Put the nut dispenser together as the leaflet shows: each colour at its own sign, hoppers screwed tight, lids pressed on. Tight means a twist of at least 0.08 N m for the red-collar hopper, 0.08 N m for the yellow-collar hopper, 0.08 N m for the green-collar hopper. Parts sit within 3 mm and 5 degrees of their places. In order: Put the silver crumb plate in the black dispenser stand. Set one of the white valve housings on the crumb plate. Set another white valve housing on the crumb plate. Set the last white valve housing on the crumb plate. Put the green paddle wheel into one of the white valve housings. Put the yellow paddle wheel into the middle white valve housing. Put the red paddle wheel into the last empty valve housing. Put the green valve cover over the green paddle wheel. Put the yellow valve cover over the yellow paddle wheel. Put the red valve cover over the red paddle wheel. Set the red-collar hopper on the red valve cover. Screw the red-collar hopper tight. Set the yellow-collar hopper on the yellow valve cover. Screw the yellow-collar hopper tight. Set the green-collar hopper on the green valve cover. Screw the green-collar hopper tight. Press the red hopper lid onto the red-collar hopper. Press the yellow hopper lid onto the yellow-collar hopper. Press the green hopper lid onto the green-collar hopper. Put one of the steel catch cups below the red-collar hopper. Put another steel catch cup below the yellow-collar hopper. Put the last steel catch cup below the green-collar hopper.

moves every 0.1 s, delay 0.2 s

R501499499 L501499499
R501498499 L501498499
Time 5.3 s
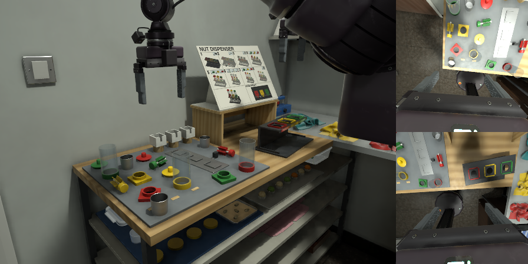C517 R577511490500600500572500570110e648436461 L476532422500600500572500570110e485456349

R501493499e497493501 L501493499e500494503
R500486498e497486501 L500486499e500487503
R500481498e496481501 L501481498e500482503
R501477498e496479500 L501477498e501480503
R501473499e496477499 L501473499e502478503
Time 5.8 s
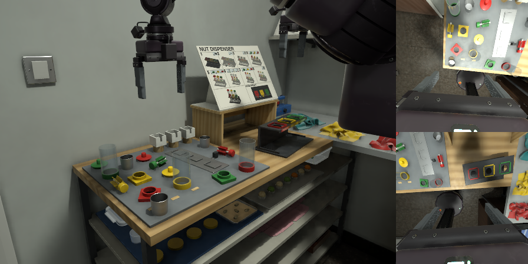C517 R576507490500600500572500570110e648433461 L475527422500600500572500570110e485453349

R501476499e496478500 L501476499e501479503
R501479499e496479501 L501479499e500480503
R501480499e496480502 L500480499e500481503
R501479499e496480501 L500480499e500480503
R501479499e497480501 L501480498e500480503
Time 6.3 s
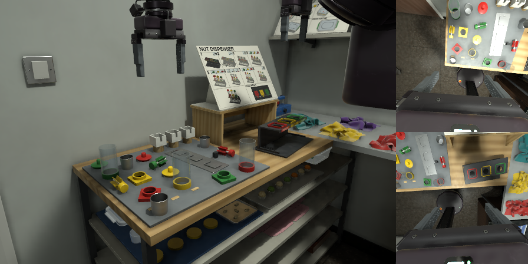C517 R577494490500600500572500570110e648421461 L476514422500600500572500570110e486441349

R501479499e496479501 L502479498e500480503
R500480498e496479501 L501479499e500480503
R500479498e496479501 L501479499e500480503
R501479499e496479501 L501479499e500480503
R501479499e497480501 L501480499e500480503
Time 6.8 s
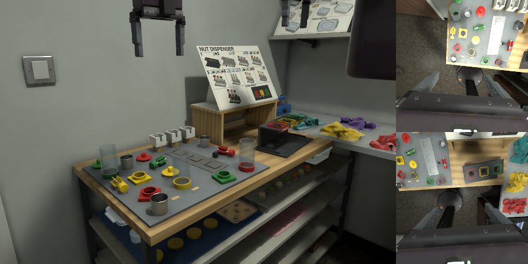C517 R576483490500600500572500570110e648410461 L476503422500600500572500570110e486430349

R501480499e497480502 L500480499e500481503
R501482499e497480503 L501481498e500481503
R501486498e497482504 L501486498e499483503
R501492498e497489503 L501493499e499490503
hold
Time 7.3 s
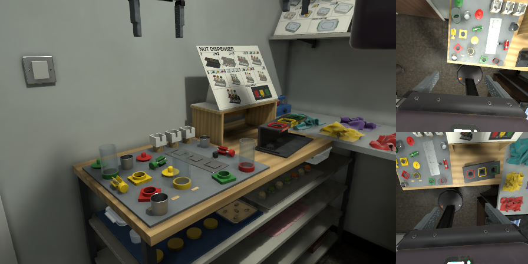C517 R577473490500600500572500570110e648398461 L476493422500600500572500570110e486418349

hold
L500498499
hold
hold
B502501503
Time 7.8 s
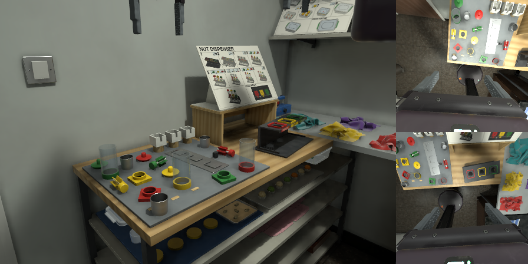C517 R576472490500600500572500570110e648396461 L475492422500600500572500570110e485416349

L501499498 B508505511
B516510522
B524515534
B530520544
B536524552
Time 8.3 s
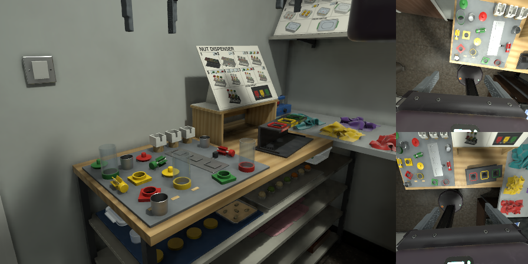C517 R567471490499600500568501573110e640396464 L469491418499600500568501573110e482416346

B539526557
B541528560
B542528561
B541527560
B537525556
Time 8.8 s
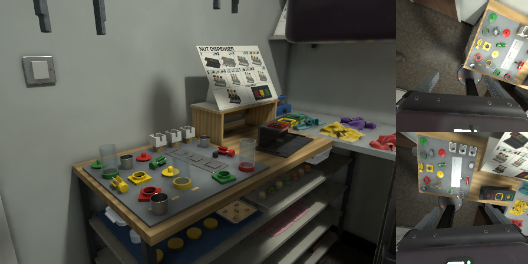C517 R515472483500600500552500586110e597396473 L434492392500600500552500586110e465416326

B533523549
B528519540
B521514530
B513508519
B506503508
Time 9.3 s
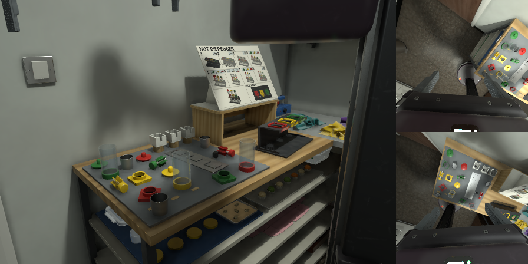C517 R472472468501600500535500594110e552396474 L410492363501600500535500594110e452416303

hold
hold
hold
hold
hold
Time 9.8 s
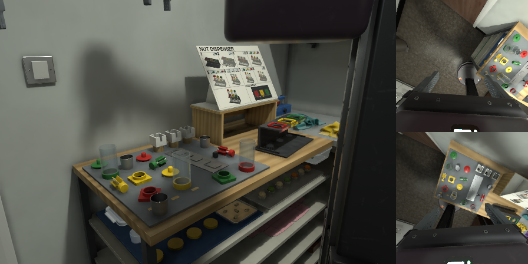C517 R469471466500600500533500595110e545396473 L409491361500600500533500595110e450416299

hold
hold
hold
hold
hold
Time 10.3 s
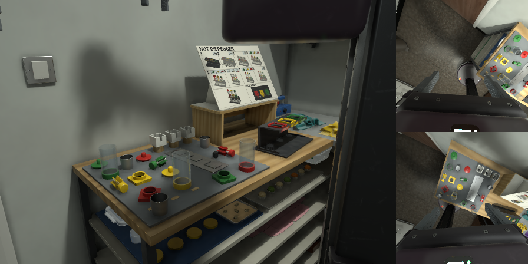C517 R467472466500600500532500595110e544396473 L407492360500600500532500595110e450416299

R500501500500499500500
R499503501499498500500
R499505502498496501500e498507508
R500507504497493502500e500512513 L501500499
R501510506496490503500e501515515
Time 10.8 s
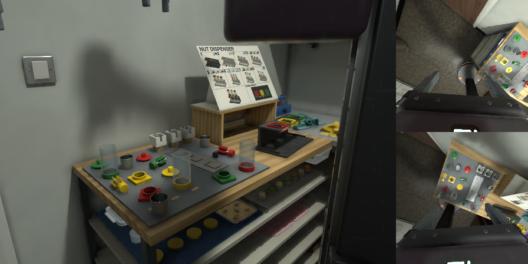C517 R467472467500600499530501595110e544396473 L408492360500600500533500595110e450416299

R501513508495488504500e502518517
R501516509494487505500e502522520
R501519510494486506500e504526522
R501523512494485506500e506530522
R502525513495484507500e508534521
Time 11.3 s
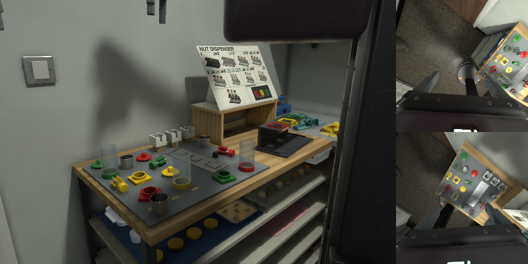C517 R467480471494599488509512599110e546406483 L408492360500600500533500595110e450416299

R505528514495484509500e512538520
R508531515495484509500e515540518
R511533516496484510500e516542515
R513535516497485511500e519543511
R516538515498486510500e522542507
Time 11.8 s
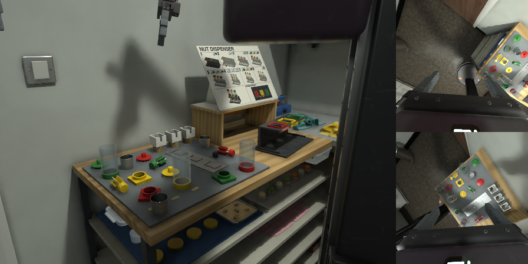C517 R469496479485596475476521595110e553426494 L408492360500600500532500595110e450416299

R520540515499487510500e523542502
R523540514501488510500
R526540512502489509500
R530540510502489507500e526534490
R532540508502490507500e527527487
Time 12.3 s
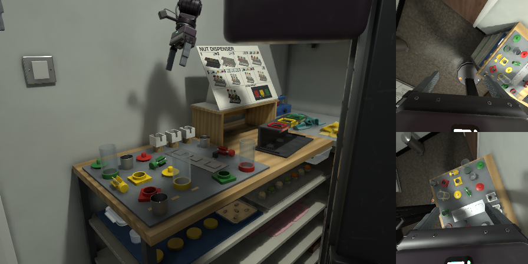C517 R478518489475591467449516585110e568451497 L408492361500600500533500595110e450416299

R534538506503492506500e526526485
R534535504504493504500
R533532501504493503500
R532529500503494503500
R530525499503495502500
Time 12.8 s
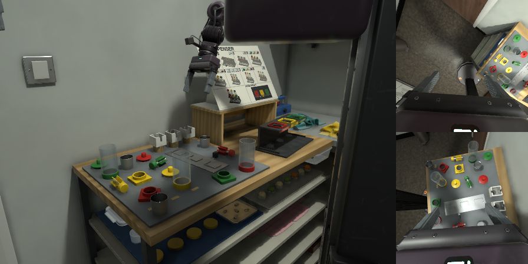C517 R496539493470589466434506575110e583470489 L408492360500600500532500595110e450416299

R527521498503496501500
R522517497502497501500e511511487
R518512497502497500500e508509489
R513508497
R507504498501499500500
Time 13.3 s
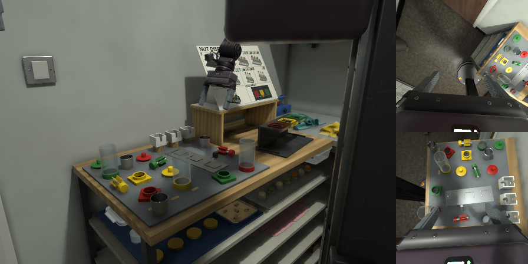C517 R511552493470590468428501570110e594477480 L408492360500600500532500595110e450416299

hold
hold
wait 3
R501498497
hold
R501498497
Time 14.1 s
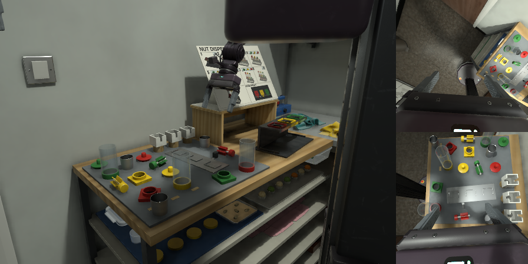C517 R513554493470590468427500569110e596479478 L408492360500600500533500595110e450416299

R501499498
hold
R501502499500500500460
R501514499500500500460
R501530498500500500460
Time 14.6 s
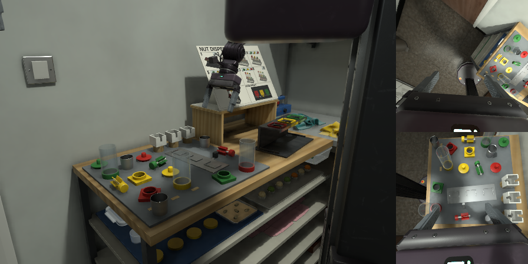C517 R513553493470590468427500569110e596479477 L408492360500600500532500595110e450416299

R499545499
R497554501501500501460
R498552501501500501460
R501545500501500500466
R502532499
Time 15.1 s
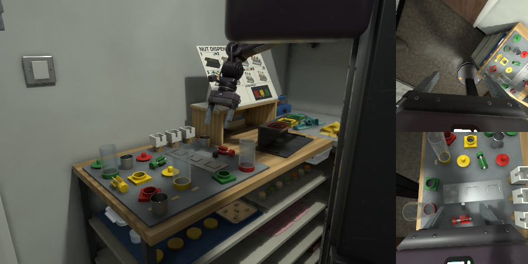C517 R512572493470590468427500568076e592481480 L408492360500600500532500595110e450416299

R502519498
R501508498
R501502499
hold
hold
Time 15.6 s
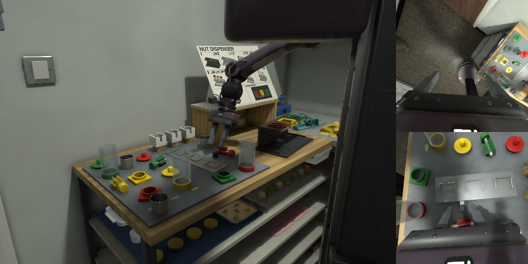C517 R513588493471590468427500568042e587487480 L408492360500600500533500595110e450416299

R500508498
R500517497499500500500
R500519497
R500516498
R502512498
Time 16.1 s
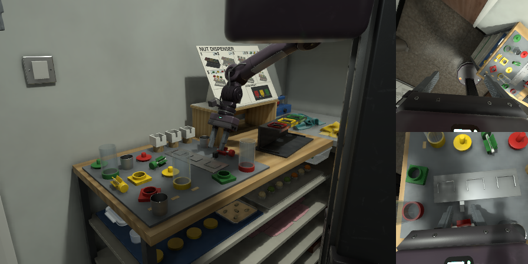C517 R512593493471590468427501568042e585489480 L408492360500600500532500595110e450416299

R502508498
hold
hold
R500499499501500500465
hold
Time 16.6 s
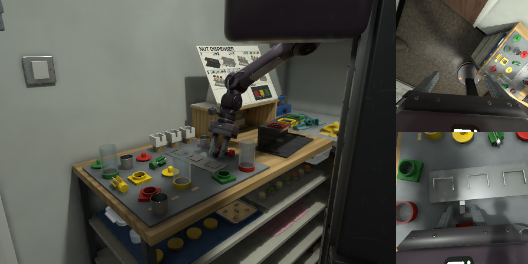C517 R513599492471590467427501568042e582492479 L408492360500600500532500595110e450416299

hold
hold
hold
hold
hold
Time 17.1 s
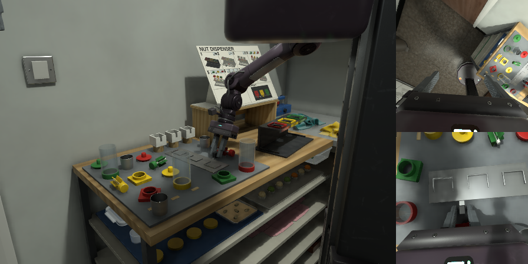C517 R512599492471590468427500568017e582492479 L408492360500600500532500595110e450416299

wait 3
R503485498500501500500
R504470497
R507455495500503501500
R512447492499505501500e531477490
R519445490499508501500e537488475
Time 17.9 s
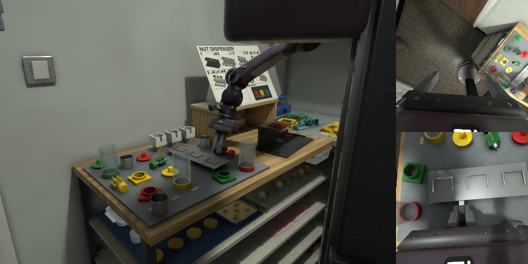C517 R513593492471590469428501569013e586488480 L408492361500600500533500595110e450416299

R528451489499512501500e539500459
R542468487500518501500e541503444
R554486486500523501500
R562496487499526501500e533498425
R565498490499527501500e520505420
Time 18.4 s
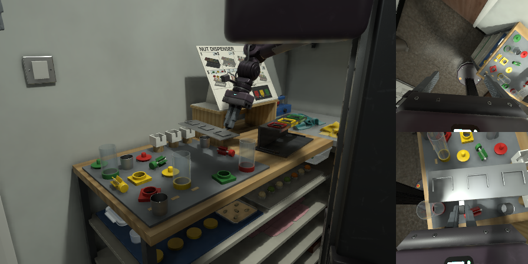C517 R527568488465590476444500583013e607482462 L408492360500600500532500595110e450416299

R566499493500527500500e507510423
R565500494500528500500e498509432
R564500498500528501500e494505445
R565500502500528501500e493502459
R564501508500527500500e494502474
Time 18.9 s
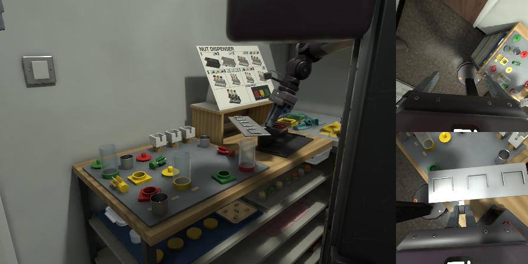C517 R562567484457590496492500600013e617484421 L408492360500600500532500595110e450416300

R564502513500527500500e491510485
R563502517500527500500e493511494
R560505518501526500500
R551517517501521500500
R539532513501516500500e492520515
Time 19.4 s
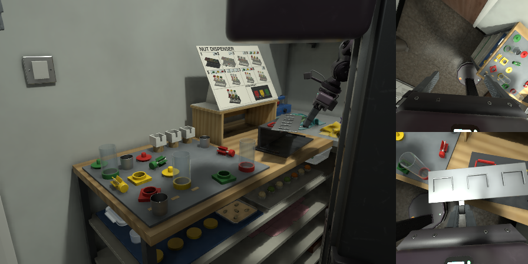C517 R597568490461590518544501590013e614487408 L408492360500600500532500595110e450416300

R520545511501510500500e487528518
R502550512501505500500e487525521
R486540517
R476526523
R476513521
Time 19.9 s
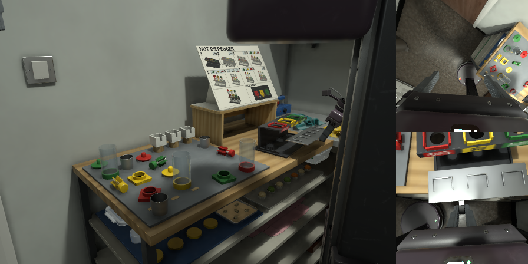C517 R614587498467590528567501575013e610497416 L408492360500600500533500595110e450416300

R482504515
R489500508
R494499505
R497498502
hold
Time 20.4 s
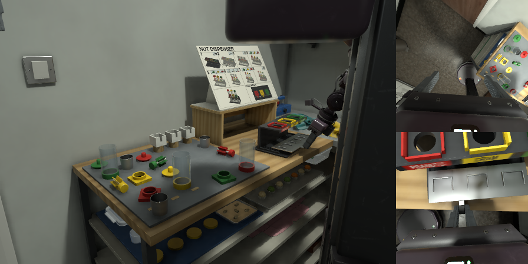C517 R604595507468590528566501575013e606502424 L408492361500600500532500595110e450416300

hold
hold
hold
hold
R495499505
